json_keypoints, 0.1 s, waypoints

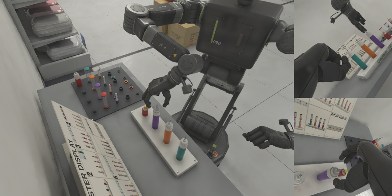R 474 -104 177, 0 0 -100, 56 -83 0, 47, tips 15 16 125, 24 78 126, 6 78 125, -10 40 66, -21 39 59. L 388 250 117, 55 -57 -61, -25 58 -77, 0, tips 35 -65 102, 21 -42 64, 6 -40 64, -10 -38 59, -22 -37 55. Base. Camera 916 159 741, -57 -40 -72, -59 80 2
{"right": {"points": [473.5, -103.8, 297.3, 454.8, -75.9, 177.3, 492.5, -131.7, 177.4], "thumb": [14.9, 15.5, 124.6], "index": [24.1, 77.9, 125.7], "middle": [6.0, 77.9, 125.3], "ring": [-9.5, 40.4, 65.8], "little": [-21.2, 39.0, 59.4]}, "left": {"points": [321.6, 318.5, 190.1, 385.3, 255.7, 109.6, 390.2, 244.0, 125.0], "thumb": [34.8, -65.1, 102.2], "index": [20.7, -42.2, 63.7], "middle": [5.8, -39.8, 64.2], "ring": [-9.9, -37.7, 58.8], "little": [-22.1, -37.4, 54.9]}, "base": [0.0, 0.0, 0.000]}

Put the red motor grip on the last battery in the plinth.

{"right": {"points": [475.2, -139.8, 334.9, 456.3, -111.7, 215.0, 494.0, -167.1, 214.9], "thumb": [15.3, 15.4, 124.8], "index": [24.0, 77.9, 125.9], "middle": [6.0, 77.5, 124.8], "ring": [-9.5, 40.4, 65.9], "little": [-21.0, 39.0, 59.5]}, "left": {"points": [322.0, 318.6, 190.6, 385.2, 256.0, 109.4, 390.3, 244.3, 124.8], "thumb": [34.7, -64.9, 101.4], "middle": [5.8, -39.8, 64.1], "ring": [-10.0, -37.7, 58.7], "little": [-21.7, -37.1, 54.9]}, "base": [0.2, 0.3, 0.000]}
